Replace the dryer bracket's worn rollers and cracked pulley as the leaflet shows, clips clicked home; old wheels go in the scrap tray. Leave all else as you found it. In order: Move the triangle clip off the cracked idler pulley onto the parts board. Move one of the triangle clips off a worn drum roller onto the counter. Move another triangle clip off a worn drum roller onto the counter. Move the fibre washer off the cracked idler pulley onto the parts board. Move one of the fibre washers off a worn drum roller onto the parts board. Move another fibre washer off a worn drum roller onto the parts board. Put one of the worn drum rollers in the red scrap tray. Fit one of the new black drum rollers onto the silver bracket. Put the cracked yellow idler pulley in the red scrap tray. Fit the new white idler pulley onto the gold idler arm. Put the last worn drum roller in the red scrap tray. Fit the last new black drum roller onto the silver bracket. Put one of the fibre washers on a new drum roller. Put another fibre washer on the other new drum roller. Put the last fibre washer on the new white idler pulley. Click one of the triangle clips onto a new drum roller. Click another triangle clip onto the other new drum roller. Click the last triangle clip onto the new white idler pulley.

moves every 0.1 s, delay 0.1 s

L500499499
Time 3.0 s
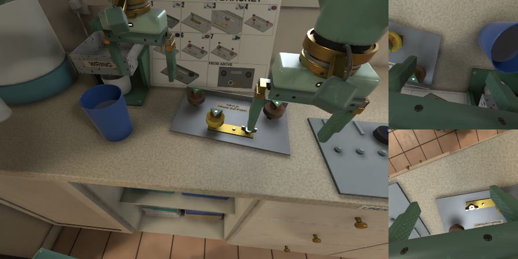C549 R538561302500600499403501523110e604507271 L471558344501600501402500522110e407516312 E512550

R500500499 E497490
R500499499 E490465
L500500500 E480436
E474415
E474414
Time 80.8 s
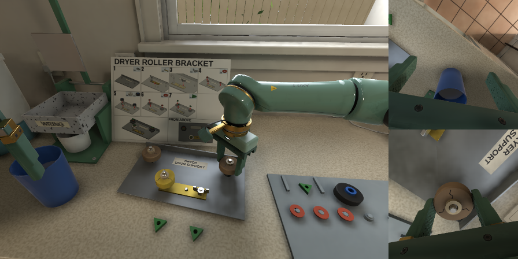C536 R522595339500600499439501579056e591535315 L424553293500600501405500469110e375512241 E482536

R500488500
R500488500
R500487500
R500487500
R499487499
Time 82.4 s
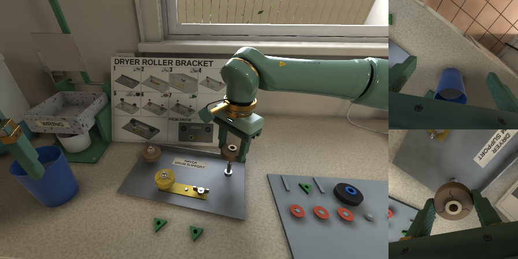C536 R523583339500600499439501579056e591529314 L424553293500600501405500469110e375512241 E482536

R500506500
R501508500
R501508500
R500505500
R500503500
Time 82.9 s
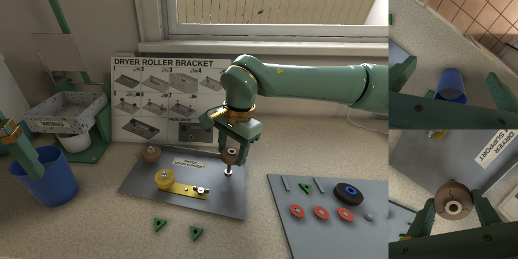C536 R523587339500600499439501579056e591530314 L424553293500600501405500469110e375512241 E482536

R500501500
hold
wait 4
R499499500
hold
R499499500
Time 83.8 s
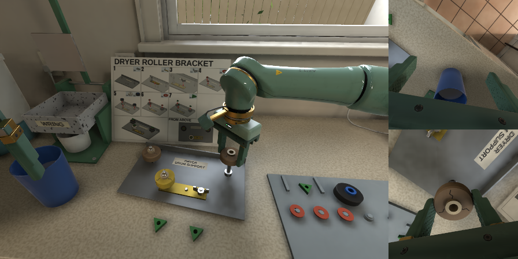C536 R522587340500600499439501579056e591531315 L424553293500600501405500469110e375512241 E482536

R499499501
hold
R499499502
hold
R499498502
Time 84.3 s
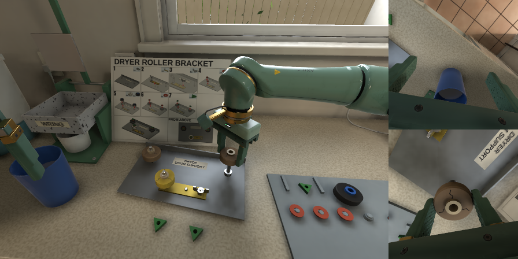C536 R522587340500600498439502579056e590531315 L424553293500600501405500469110e375512241 E482536

R499497502
R499496501
hold
R499497501
R499497501
hold
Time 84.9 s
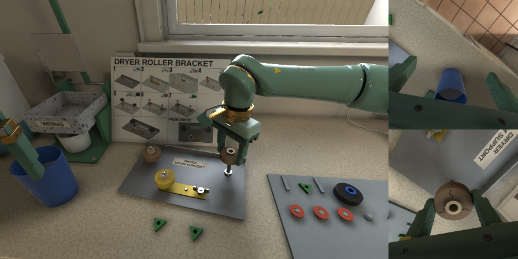C536 R522586340500600499439501579056e590530315 L424553293500600501405500469110e375512241 E482536

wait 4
R500499499
hold
hold
hold
R501495499
R502491499
R510489496500504500500
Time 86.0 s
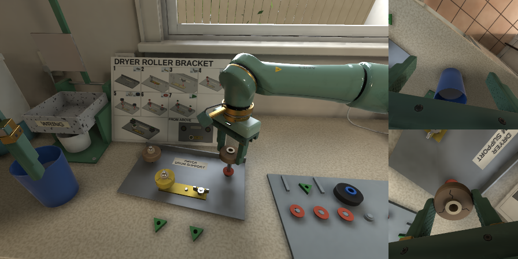C536 R522585340500600499439501579056e591530315 L424553293500600501405500469110e375512241 E482536

R521491493500508500500
R534494492500511500500
R543497491500514500500
R546499490500515500500
R546499488499515499500
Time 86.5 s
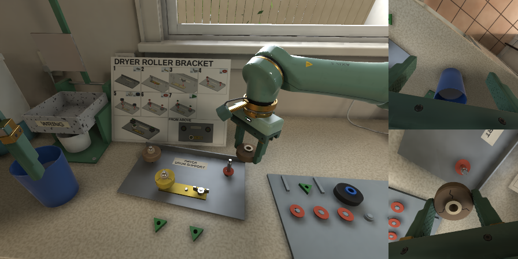C536 R535582337499600499452500588056e602530308 L424553293500600501405500469110e375512241 E482536

R546499485499516499500
R546500485500516499500
R545501486500516500500
R544502486499516500500
R546502487499516499500
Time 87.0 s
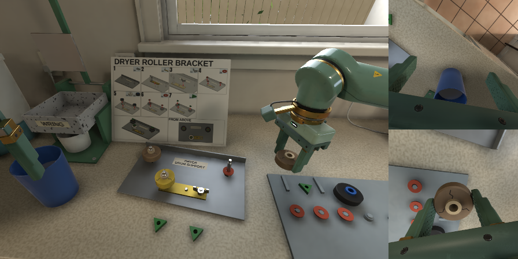C536 R559582330498600500478500598056e620535290 L424553293500600501405501469110e375512241 E482536

R547501488500515499500
R548500487500516499500
R547499486500516499500
R545500486500516499500
R544501487499516499500e508515467
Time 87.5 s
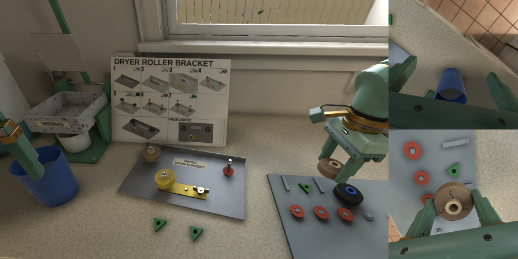C536 R583582324498600500506500600056e630542270 L424553293500600501405500469110e375512241 E482536

R544501489499517499500
R544501490500517499500
R545501489500517499500
R545500487500517500500
R545500487500517500500
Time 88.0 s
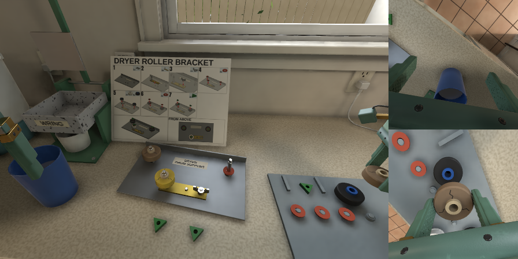C536 R606582317499600500536500593056e634547252 L424552293500600501405500469110e375512241 E482536

R546500488499517499500e501494476
R546499487499517499500
R545499487500517499500
R545500489500517499500
R544501491500517499500
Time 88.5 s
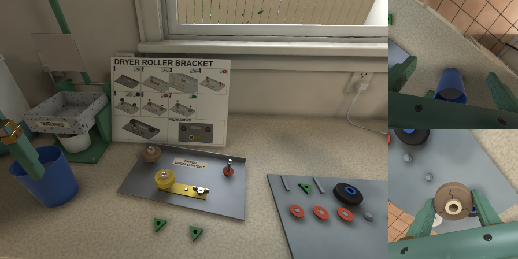C536 R629583311498600500563501578056e634547240 L424553293500600501405500469110e375512241 E482536

R544502490500517499500
R543501488500517499500
R543500488500517499500
R542499489500516499500
R544499489500517500500
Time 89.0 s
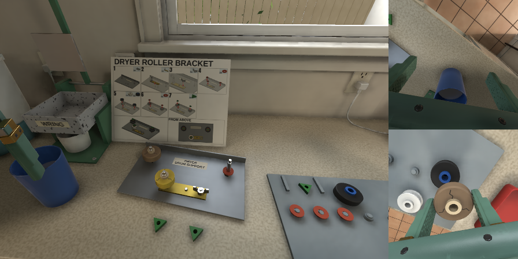C536 R652584305499600500583501555056e633545236 L424553293500600501405500469110e375512241 E482536

R545499489500517500500
R544500488500517499500
R542502489500516499500
R537501490500514499500
R531500492500512499500
